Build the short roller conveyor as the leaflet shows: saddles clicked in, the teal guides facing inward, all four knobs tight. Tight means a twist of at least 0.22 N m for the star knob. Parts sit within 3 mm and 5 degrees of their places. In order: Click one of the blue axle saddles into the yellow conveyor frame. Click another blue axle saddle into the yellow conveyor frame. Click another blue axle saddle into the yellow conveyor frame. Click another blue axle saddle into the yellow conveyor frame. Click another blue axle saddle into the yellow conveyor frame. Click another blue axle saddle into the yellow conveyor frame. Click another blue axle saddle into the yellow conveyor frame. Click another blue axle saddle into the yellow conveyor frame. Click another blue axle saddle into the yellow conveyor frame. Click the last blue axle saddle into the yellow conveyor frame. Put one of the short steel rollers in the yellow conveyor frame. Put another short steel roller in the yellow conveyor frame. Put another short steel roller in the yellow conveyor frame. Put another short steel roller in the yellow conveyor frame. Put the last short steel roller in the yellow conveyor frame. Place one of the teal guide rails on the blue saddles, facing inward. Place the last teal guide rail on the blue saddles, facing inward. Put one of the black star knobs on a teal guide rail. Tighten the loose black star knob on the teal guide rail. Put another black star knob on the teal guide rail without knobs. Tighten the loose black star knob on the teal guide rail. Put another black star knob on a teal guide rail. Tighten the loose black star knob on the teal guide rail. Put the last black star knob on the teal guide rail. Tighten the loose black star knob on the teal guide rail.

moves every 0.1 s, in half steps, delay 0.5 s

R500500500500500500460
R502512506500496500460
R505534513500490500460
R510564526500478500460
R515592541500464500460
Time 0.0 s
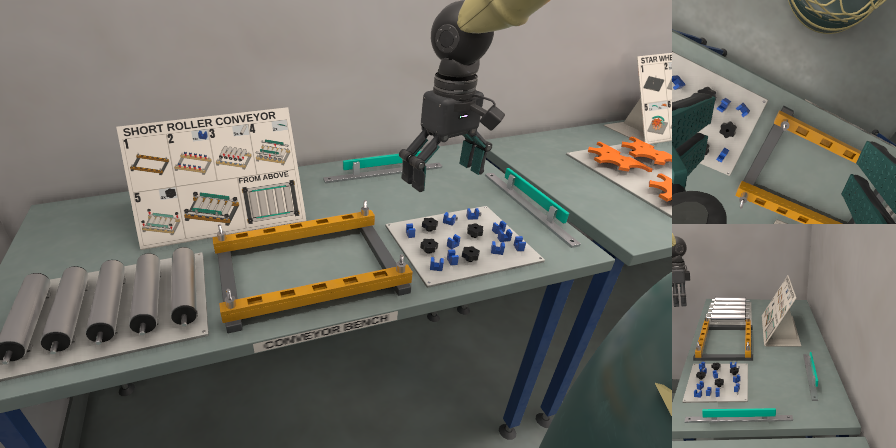C535 R545594420500600500411500455112e613462353

R521608548500450500460
R525614551500442500500
R525616551500438500500
R521616552503436501500
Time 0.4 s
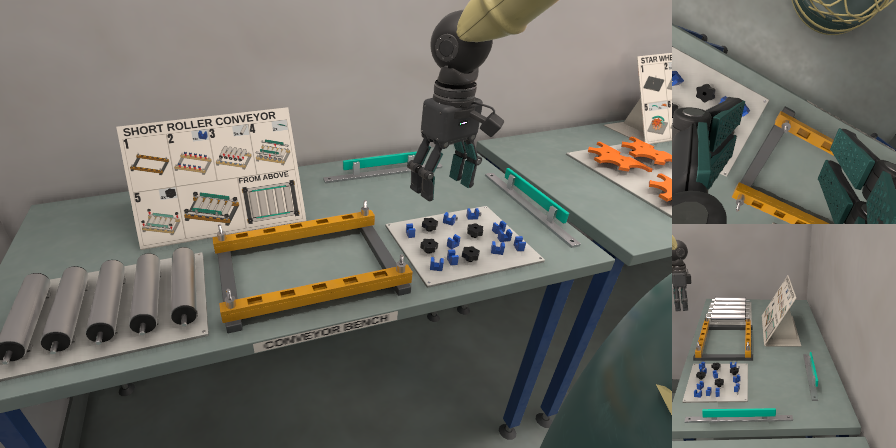C535 R546601423500600500415500448070e612465361

R520612550503442501500e509576601
R519604546501452502500
R515584537501466502500
R511558526502478499500
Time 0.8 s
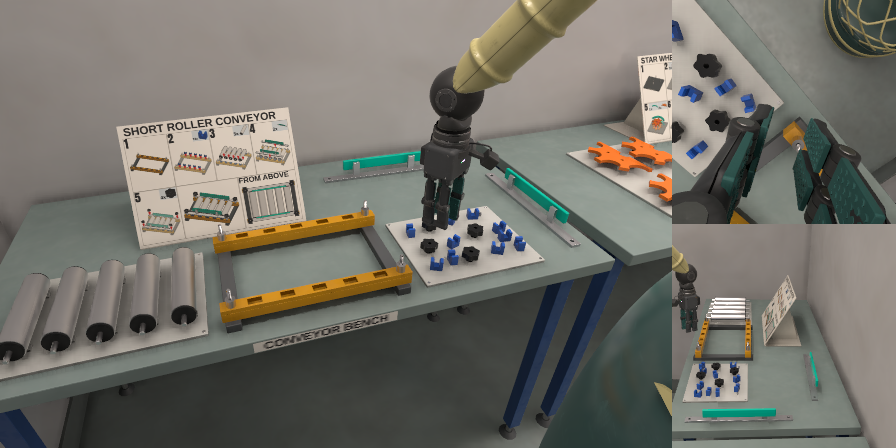C535 R551626434501600499443500418030e613477385

R505530513504488499500
hold
R500500500
hold
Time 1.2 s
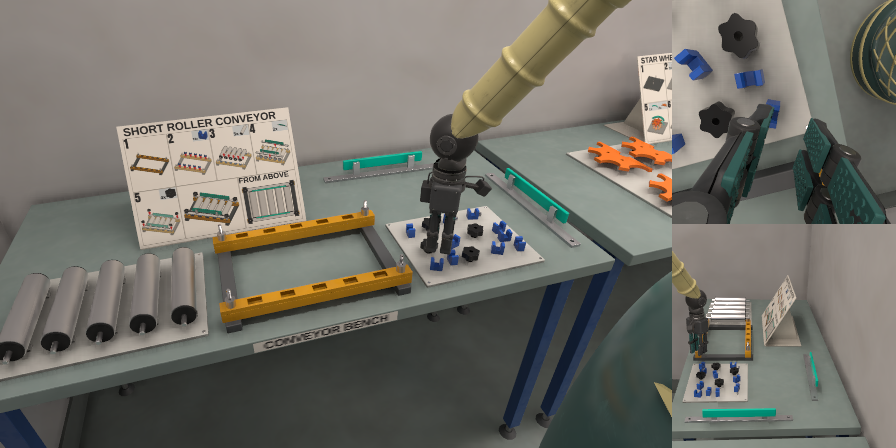C535 R555648444500600499476499403030e614493405

hold
R497506499
R496516495
R497524497
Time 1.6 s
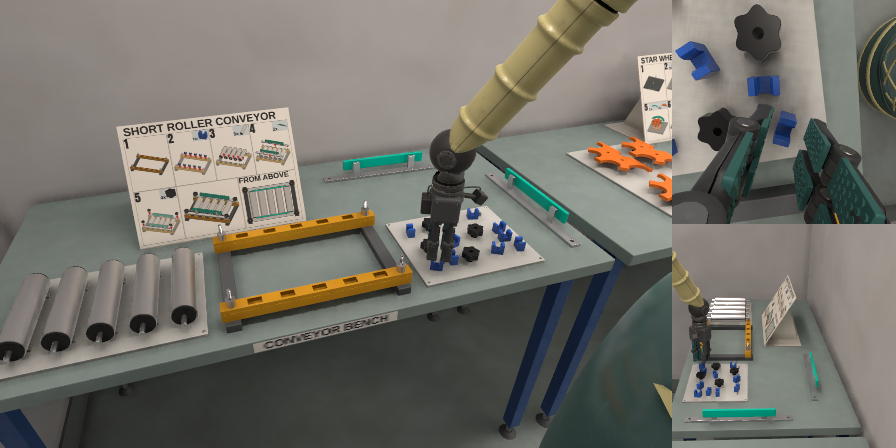C535 R555652445500600500481500402030e613496407

R497526499
R500520500
R500512500500500500470
hold
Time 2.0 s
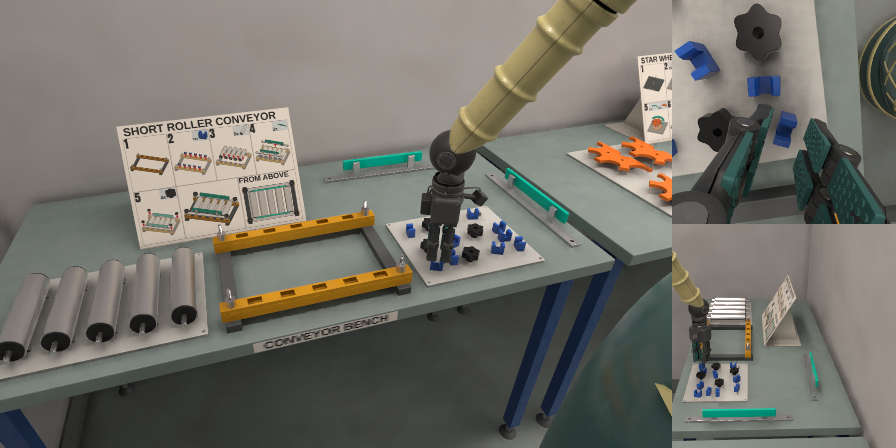C535 R555654445500600500481500402030e611496407

R499502498
hold
hold
R497484499
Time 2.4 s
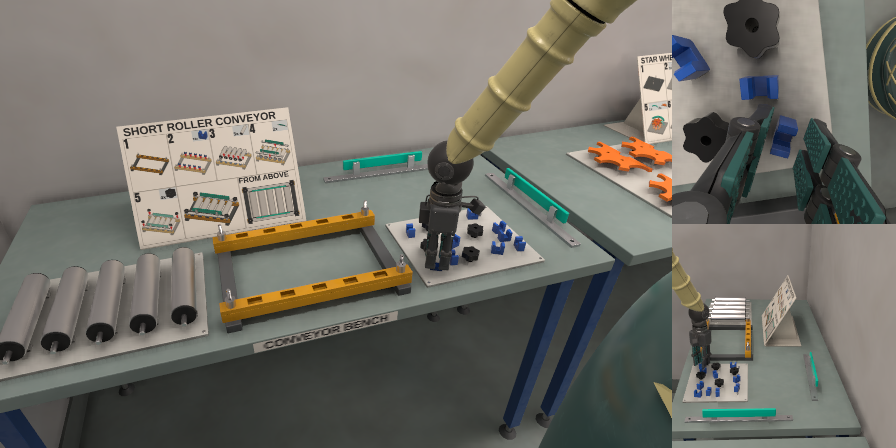C535 R555658445501600500481500402030e608499409

R496458499500498500500
R474436503500496500500
R438426512500492500500
R403440520500488500500
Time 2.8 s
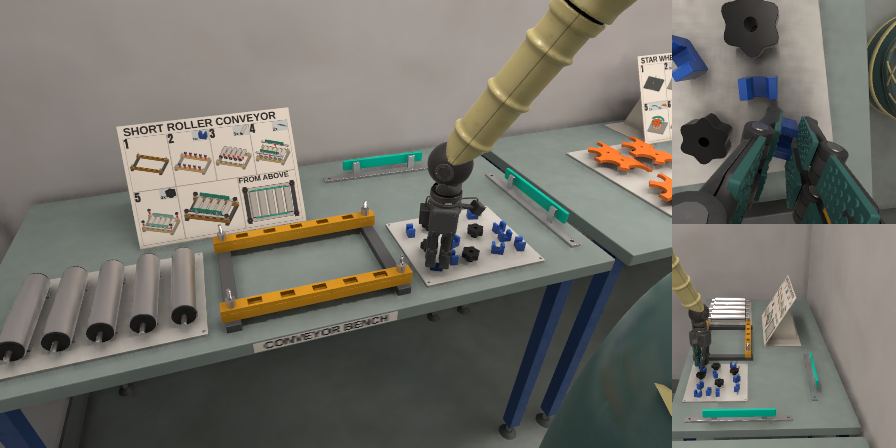C535 R555658445501600500481500402015e608499409

R378462527498486501500e457522516
R368484529498486501500e439540526
R368498529501484502500e427546527
R367502527501482502500e421550522
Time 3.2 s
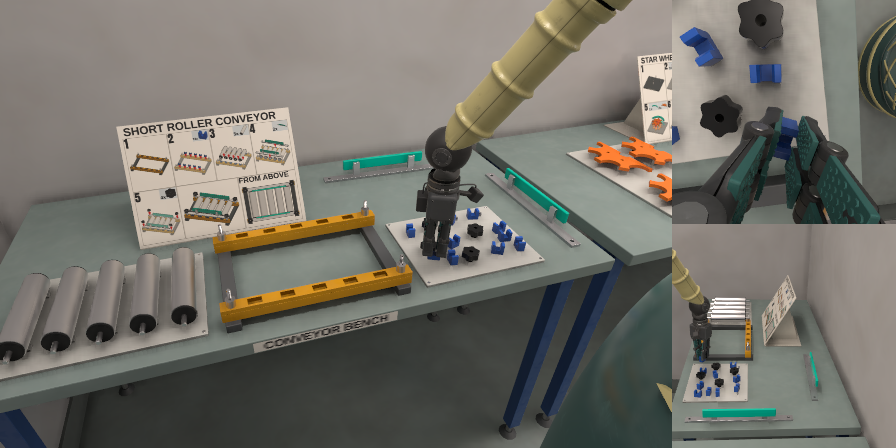C535 R549646446500600500484500401015e611494405

R365502527501482502500e418554521
R368502529503482501500e417560517
R370502528503482501500
R369502526501482502500
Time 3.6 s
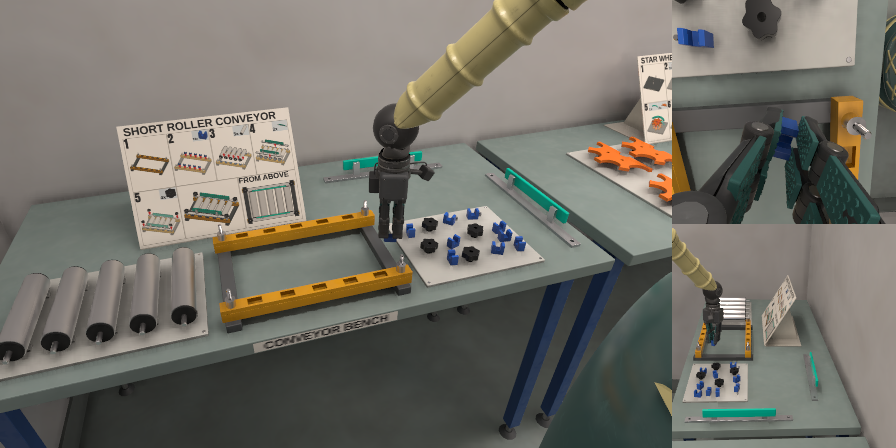C535 R521641451501600499495499400015e598501409

R367502527501482502500
R366502529501484502500
R368500529503484503500
R372504527503486503500
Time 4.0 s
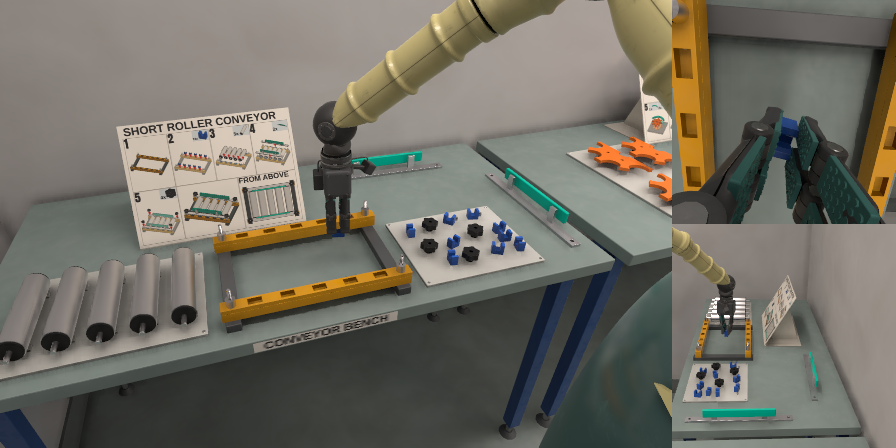C535 R493641457501600499509499400015e580514413

R378510527503490501500
R401520521503494501500
R439530514503496501500
R471524508
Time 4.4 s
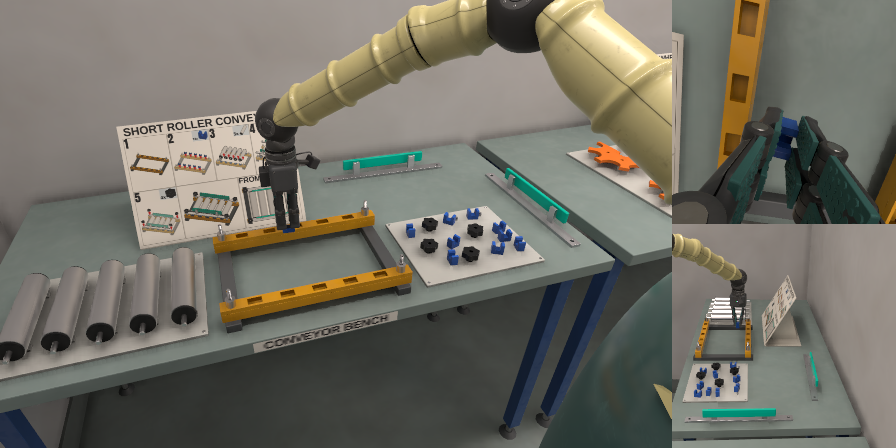C535 R464641462501600499521499402015e560531413

hold
hold
hold
R501504497
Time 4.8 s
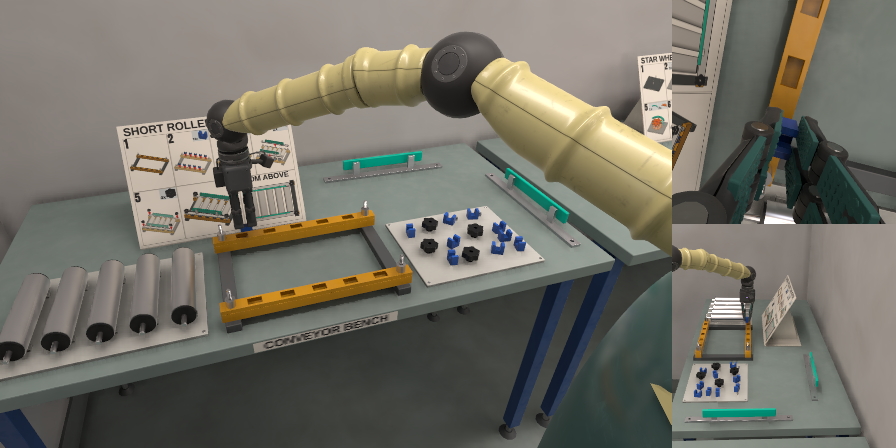C535 R443645466501600499526499404015e542552409

R503510497
R501516497
R499518498
R497520499
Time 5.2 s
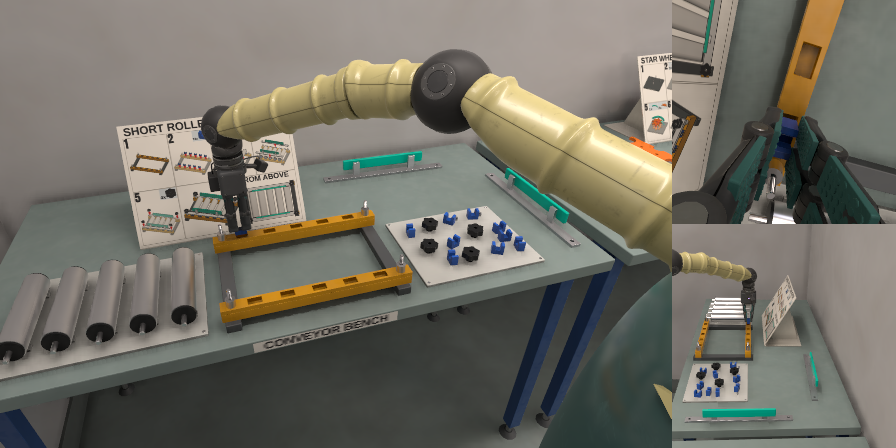C535 R442646467500600500527500404015e541553408

R497522499
hold
hold
R497508499
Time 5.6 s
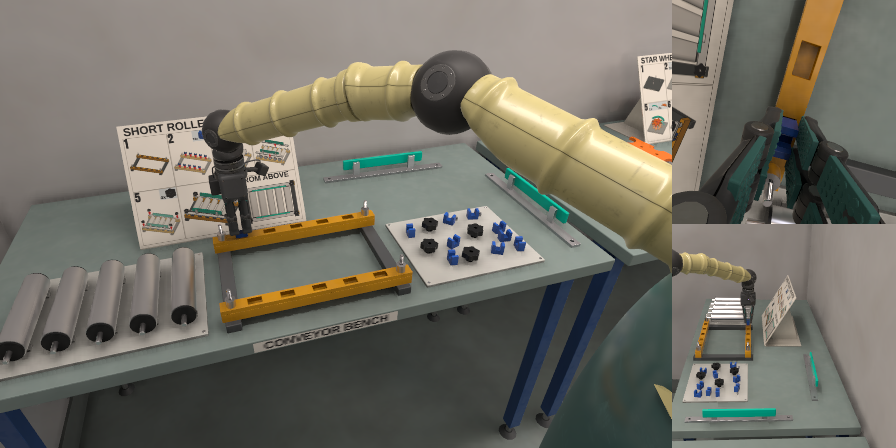C535 R442649466500600500527500404015e541555409

R497504499500498500514
R497502499500498500512
hold
hold
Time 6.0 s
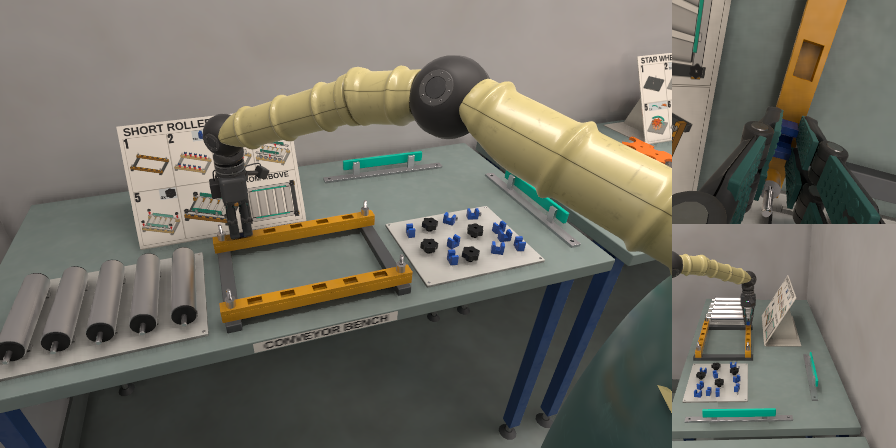C535 R442650466500600500527500404015e541556408

R502492499
R504474501
R515454501500496500503e524464508
R550442503500484500500
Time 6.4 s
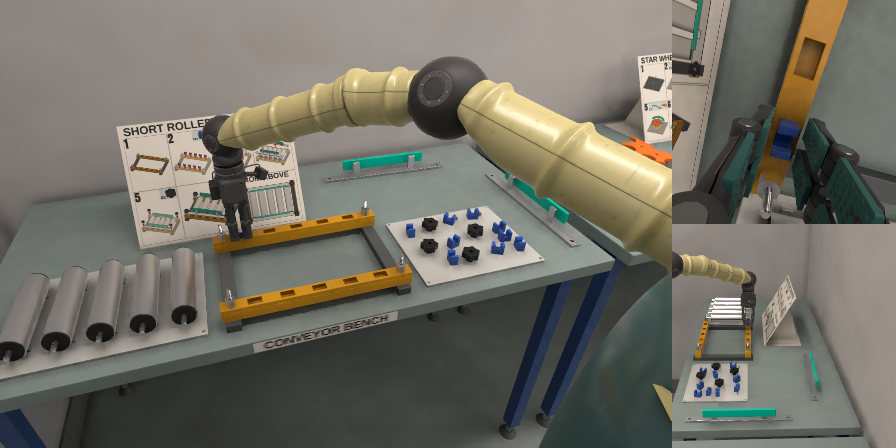C535 R442651466501600500528500404027e540556408

R586444507498472501500
R608460512498462501500
R620480514500456500500
R624492515499450498500
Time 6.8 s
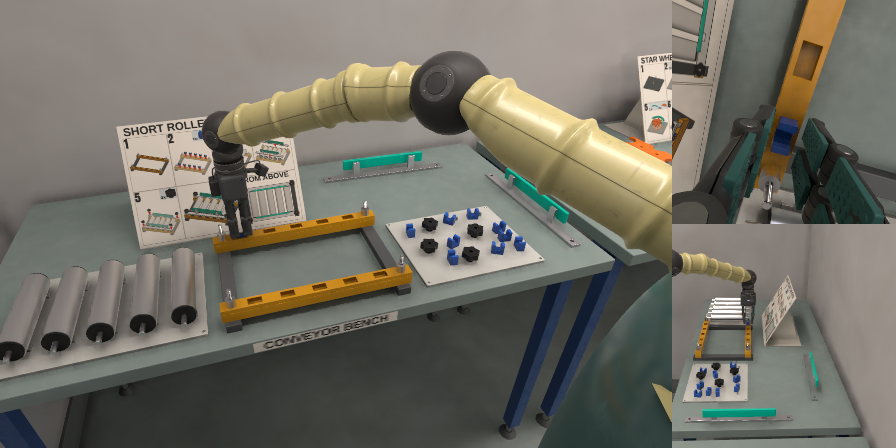C535 R443646466501600500529500404028e543552409

R628496513497446499500e621462539
R630500512497444499500e624472538
R630502512499442498500e624478532
R629502511499442498500
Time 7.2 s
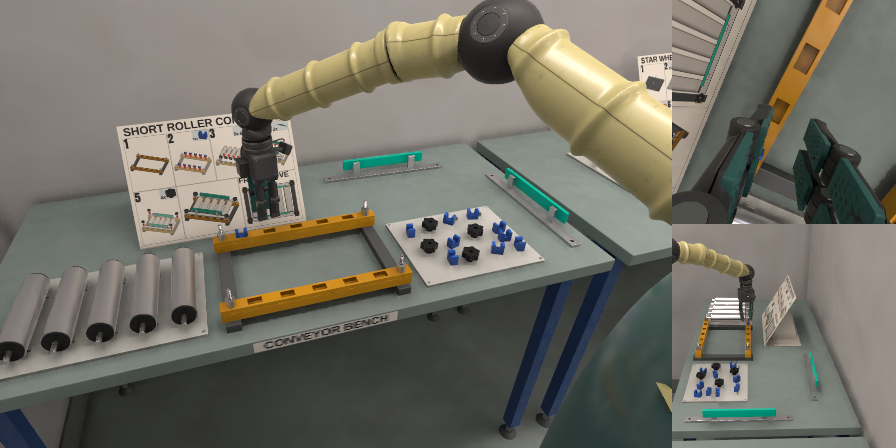C535 R464637469500600501553501415030e563534416

R629502511497442499500
R632502512497444499500
R632500512499446498500
R629508511499450498500e624506508
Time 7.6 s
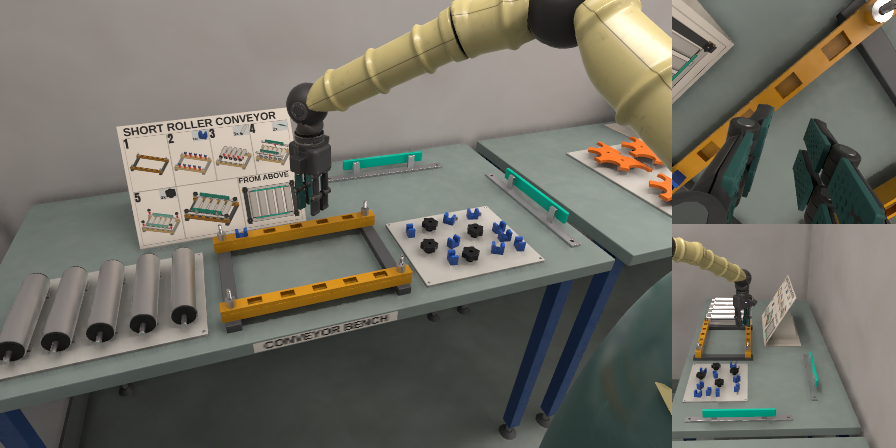C535 R492637472500600501583501444030e589526424

R622520509499456498500e618518508
R605544509499464498500e593528509
R582560509499472498500e561532510
R546560505499482498500e529528511
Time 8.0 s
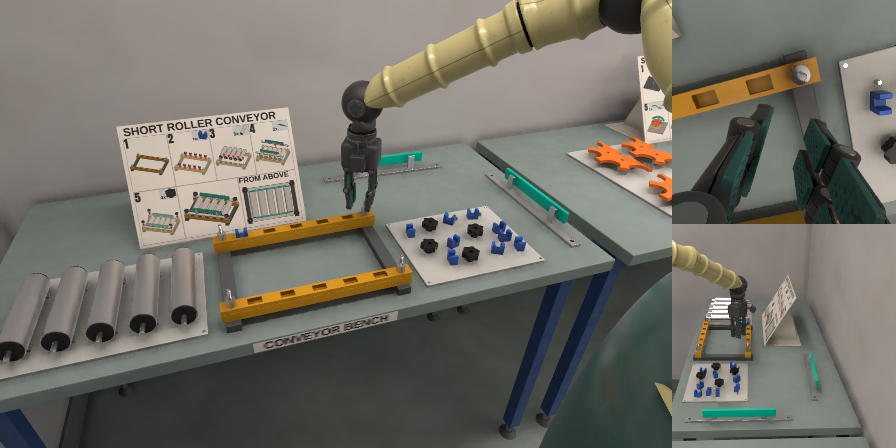C535 R517637475499600500597501478030e609524427

R517544500
R501524497
hold
hold
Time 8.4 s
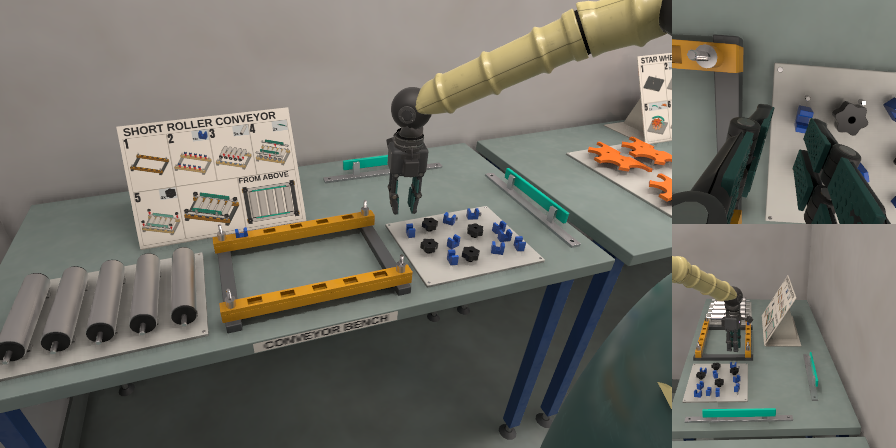C535 R543646478500600500599500511030e637529430

R500498500
R500500500
R500510500500498500500
R500520500
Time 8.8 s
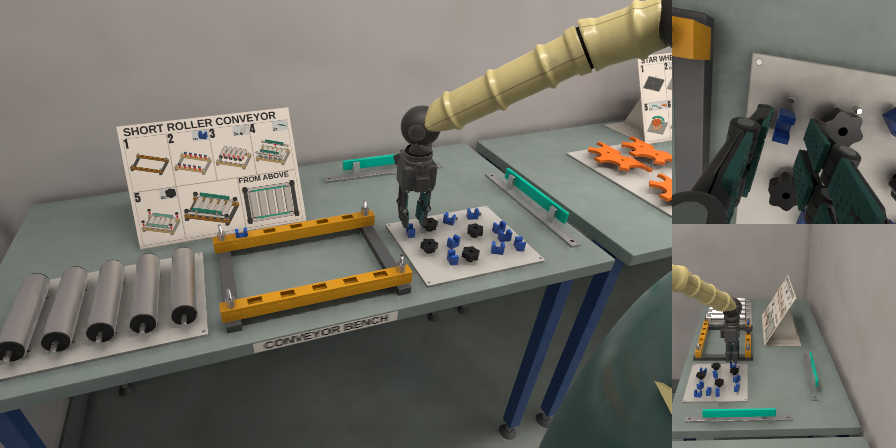C535 R545652478500600500599500514030e637532431

R498526501
R498524501
R500518500
R500512500500500500470
hold
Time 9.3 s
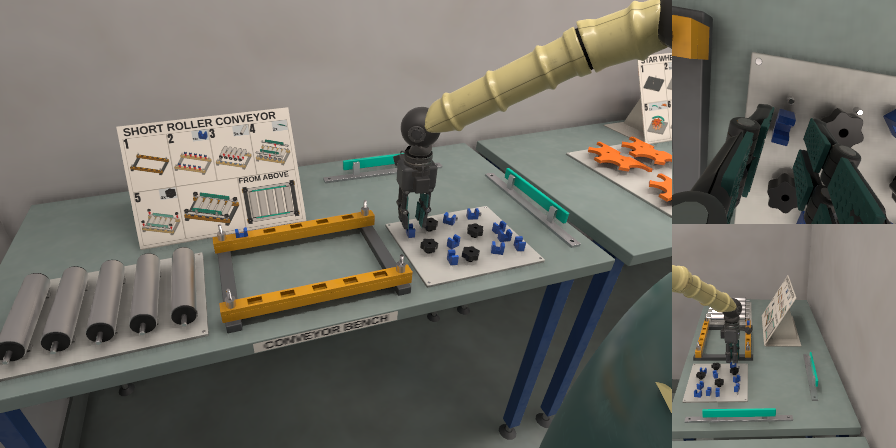C535 R546654478500600500599500515030e637533432

hold
hold
R499494498
R497476499500502500500
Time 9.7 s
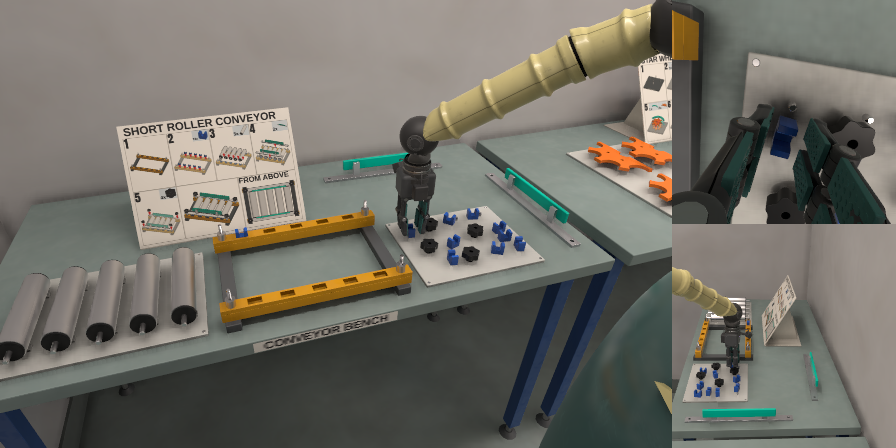C535 R545658478500600500599500515030e635535433

R490452495500506500500
R468434476500516500500e492464484
R441430455500526500500
R418448438499536498500
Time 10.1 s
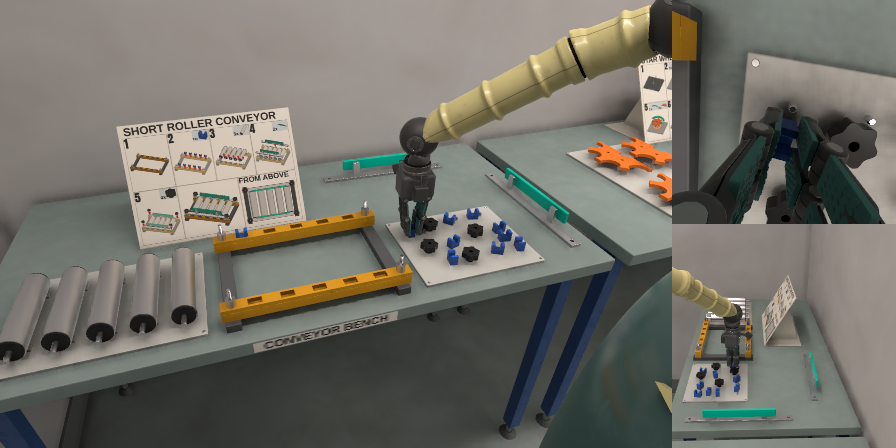C535 R545658478500600500599500515015e635535433

R403470427497542499500
R396488423498548501500e405464479
R394494426501554502500e400468477
R396498425500556500500e394470472
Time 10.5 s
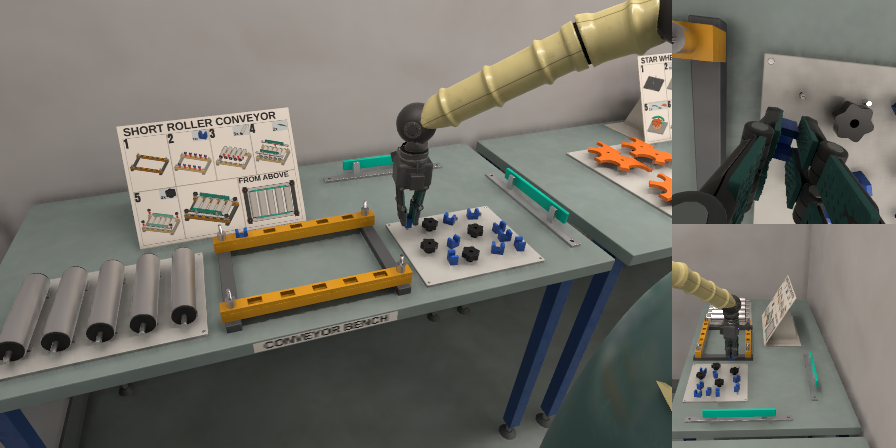C535 R539646473500600500600500503015e633527429

R394498426500556500500e392472465
R394498424500558500500
R391498422501558502500
R393496422501556502500
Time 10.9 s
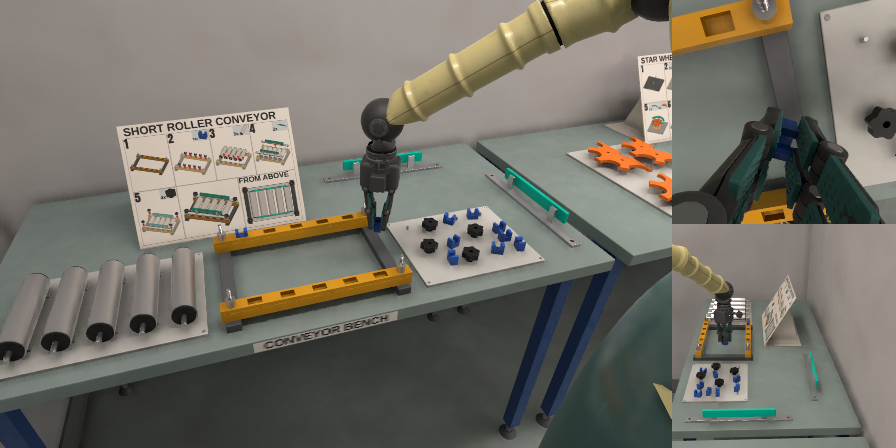C535 R517642457500600500595500467015e612518424

R392498420498554501500
R396500423498550501500e400496447
R399502426500544500500e404502447
R406508430501538502500
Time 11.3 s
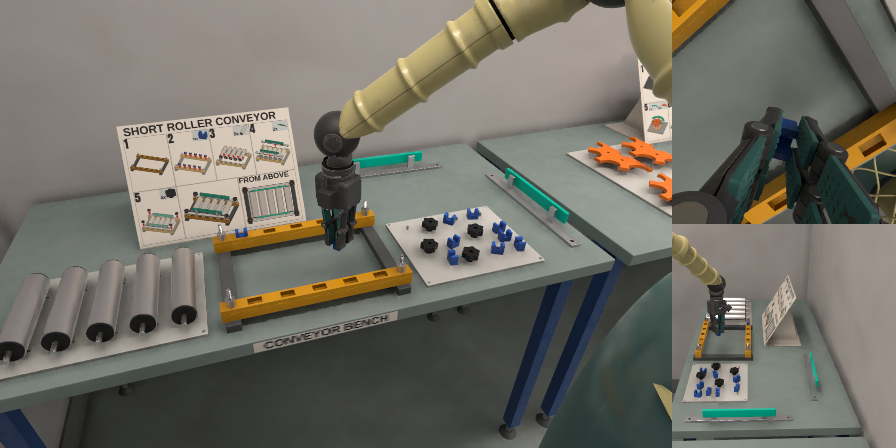C535 R495641440500600500572500431015e587512414

R417514434501530502500
R441520453501518502500
R465522472
R485516488
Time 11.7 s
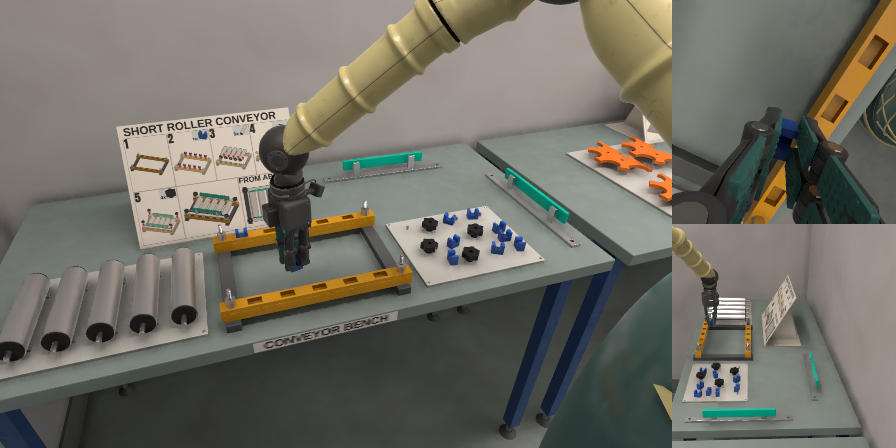C535 R472642423501600500541499409015e564511401

hold
R500498500500500500500
hold
R500500500
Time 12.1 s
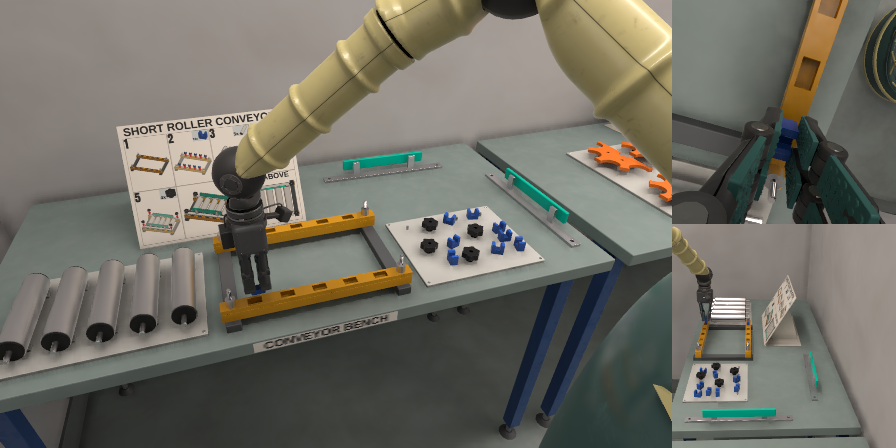C535 R458646412500600500527500404015e551513393

R502504499
R501510497
R501514496
R499518498
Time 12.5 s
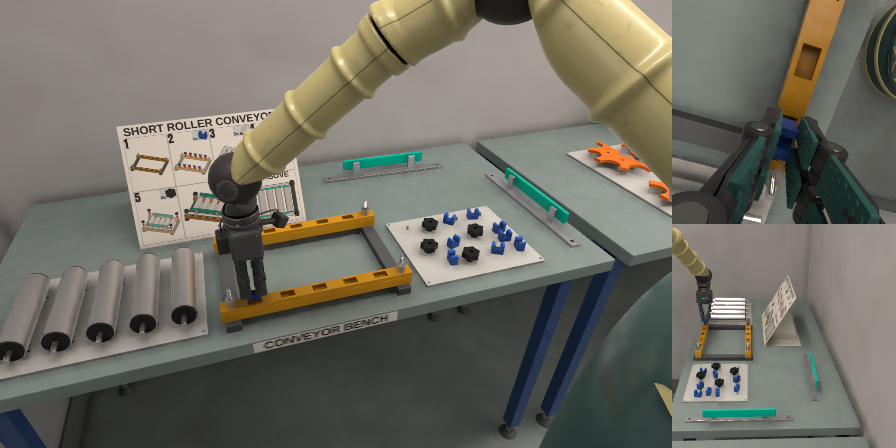C535 R458646411500600500527500404015e550514393

R498520501
R500522500
R500512500
hold
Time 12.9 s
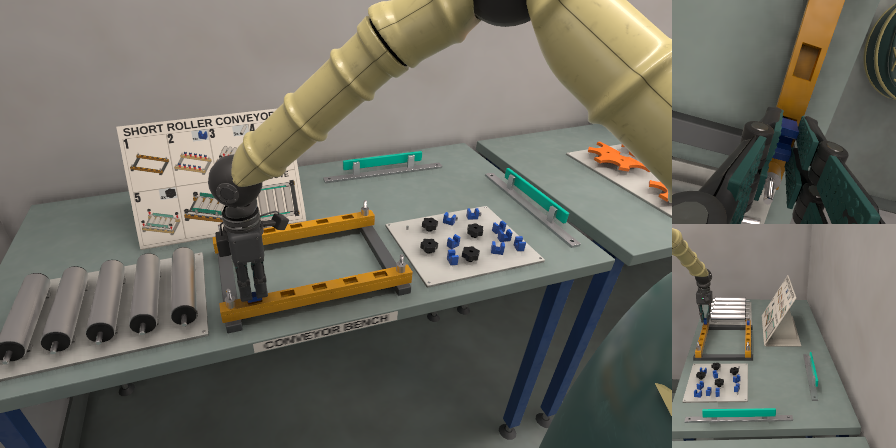C535 R458648411500600500527500404015e550515393

hold
R500506500
R500502500500500500515
R500502500500500500512
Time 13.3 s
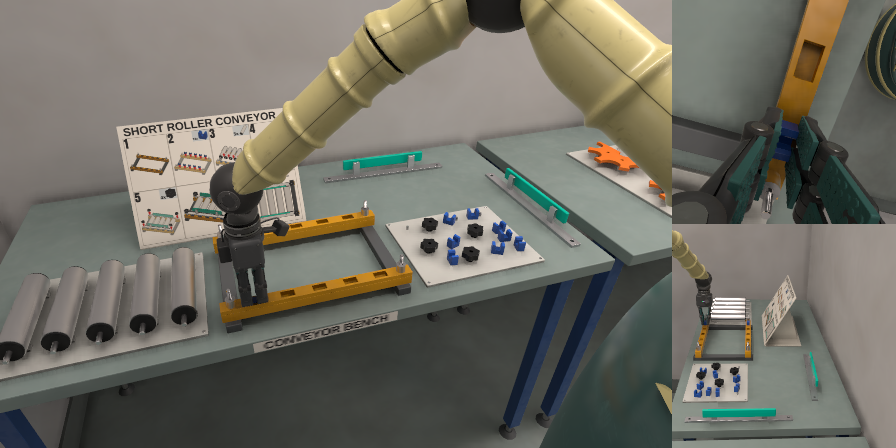C535 R458651411500600500527500404015e549516393

hold
R500498500
R500494500
R503474501
R510454505500500500503
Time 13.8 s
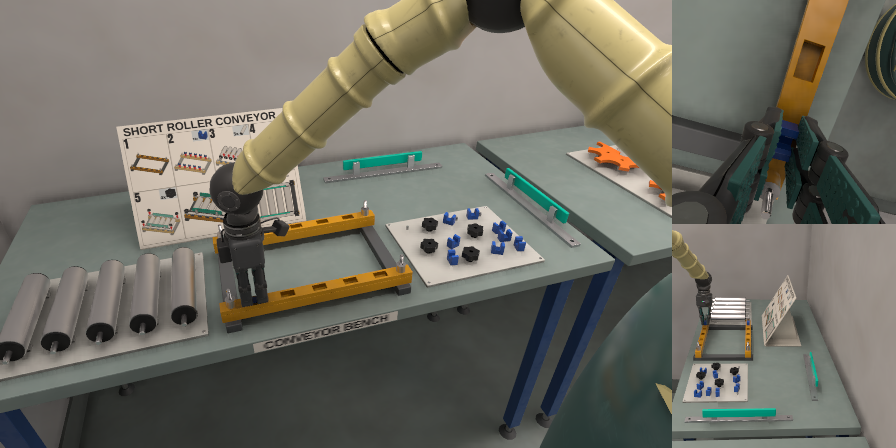C535 R458651411500600500527500404019e549516393

R544450522500498500500
R582462538500496500500e576464528
R606478553500492500500
R614492557497492499500
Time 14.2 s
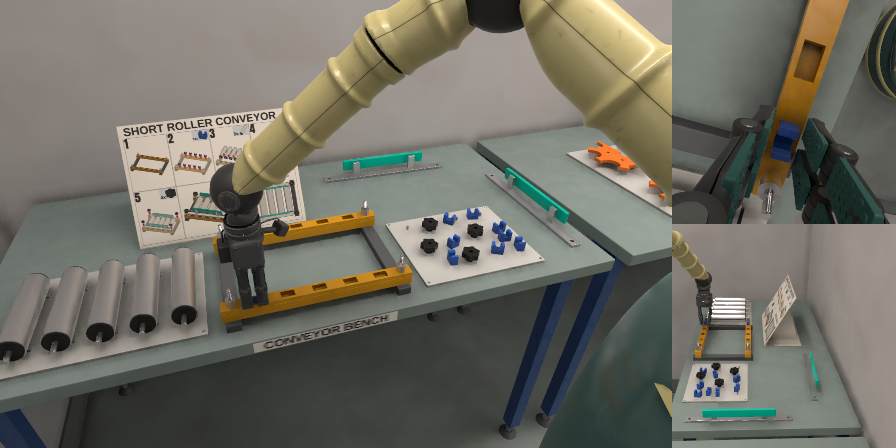C535 R458650411500600500527500404027e549515393

R618496555499490498500
R622498554499490498500
R621500552500490500500
R620502555500488500500e599490532
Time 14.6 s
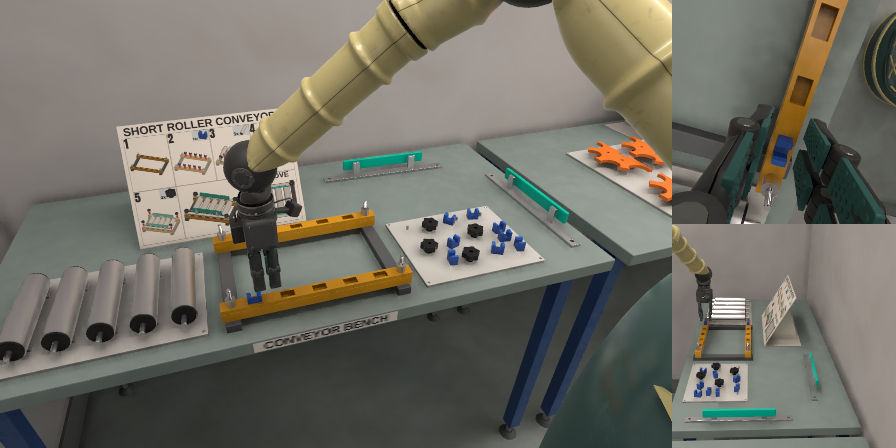C535 R470641417500600501529501404030e564507398

R618502555499488498500e601498533
R617502558499488498500e601500527
R618502557499488498500e599502522
R616500556501488497500e600504519
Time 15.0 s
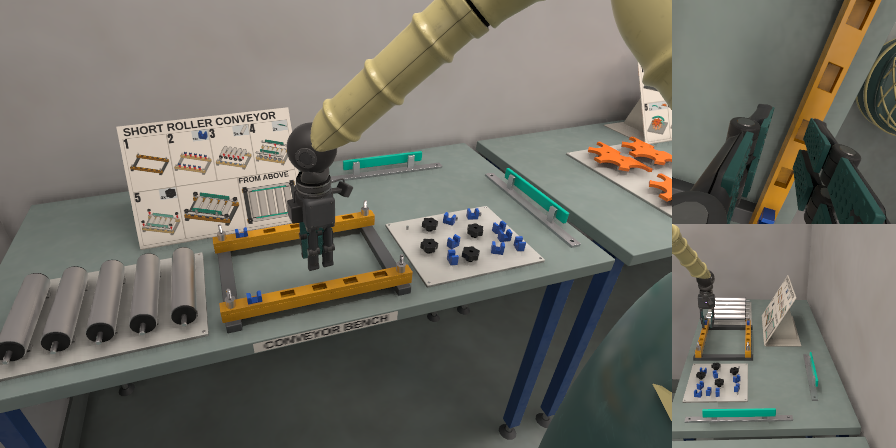C535 R495640430500600500536500407030e585502405

R618500555501488497500e603506514
R619502553499490498500
R619500553500490500500
R617504553502492499500
